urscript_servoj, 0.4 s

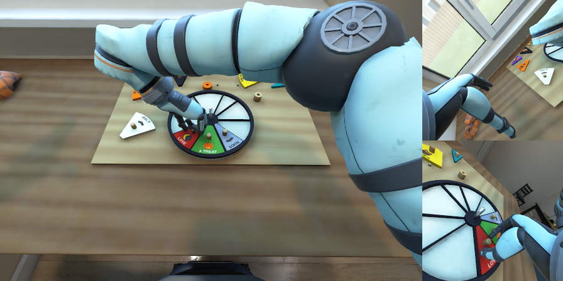R joints 130 11 -99 60 -122 147 -59, 515 47 822, 0 0 -100, -32 -95 0, 14, tips 12 20 105, 13 58 106, 6 36 62. L joints 17 104 50 114 138 -116 76, 454 365 1041, 0 0 -100, -100 0 0, 81, tips 13 10 103, 18 -89 104, 3 -90 105. Torso joints 83. Base. Head 0 35. Camera 268 3 1155, 54 0 -84, 0 -100 0
servoj([2.2775, 0.1879, -1.7266, 1.0543, -2.1220, 2.5578, -1.0366]) # right
rq_move(210) # right
set_thumb([0.012, 0.020, 0.105]) # right
set_index([0.013, 0.058, 0.106]) # right
set_middle([0.006, 0.036, 0.062]) # right
servoj([0.2992, 1.8085, 0.8709, 1.9974, 2.4005, -2.0232, 1.3304]) # left
rq_move(0) # left
set_thumb([0.013, 0.010, 0.103]) # left
set_index([0.018, -0.089, 0.104]) # left
set_middle([0.003, -0.090, 0.105]) # left
set_torso([0.083])
set_base([0.000, 0.000, 0.0000])
set_head([0.0014, 0.6193])

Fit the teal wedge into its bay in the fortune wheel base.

servoj([2.3335, 0.1948, -1.7501, 1.0417, -2.0948, 2.5949, -1.0852]) # right
rq_move(205) # right
set_thumb([0.012, 0.019, 0.105]) # right
set_index([0.013, 0.059, 0.106]) # right
set_base([0.000, 0.000, 0.0002])
